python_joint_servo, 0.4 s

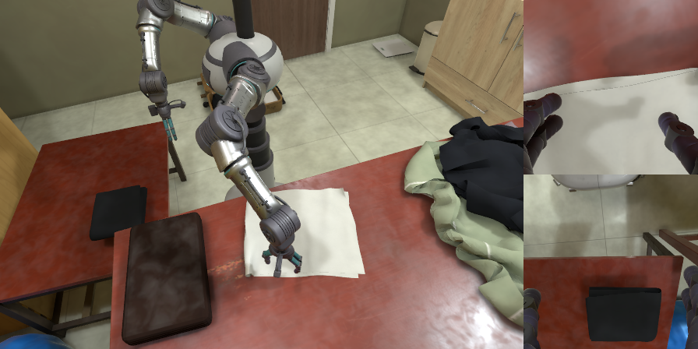R joints 129 -11 48 99 -44 -46 -15, 273 40 861, 0 0 -100, 0 100 0, 83, tips 0 -50 96, 8 49 97, -8 49 97. L joints 113 54 -66 74 60 -55 33, 75 572 790, 0 0 -100, 85 -53 0, 59, tips 0 35 96, 8 -35 97, -8 -35 97. Torso joints 259. Camera 167 888 1472, -14 -66 -74, -95 29 -8
right.servo_j([2.253, -0.184, 0.842, 1.736, -0.776, -0.799, -0.260])
right.gripper.move(0.083)
right.move_thumb(0.000, -0.050, 0.096)
right.move_index(0.008, 0.049, 0.097)
right.move_middle(-0.008, 0.049, 0.097)
left.servo_j([1.973, 0.942, -1.152, 1.290, 1.051, -0.962, 0.574])
left.gripper.move(0.059)
left.move_thumb(0.000, 0.035, 0.096)
left.move_index(0.008, -0.035, 0.097)
left.move_middle(-0.008, -0.035, 0.097)
torso.move(0.259)

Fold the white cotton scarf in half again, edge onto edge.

right.servo_j([2.253, -0.184, 0.842, 1.735, -0.776, -0.800, -0.260])
left.servo_j([1.949, 0.963, -1.103, 1.265, 1.044, -0.940, 0.563])
left.gripper.move(0.060)
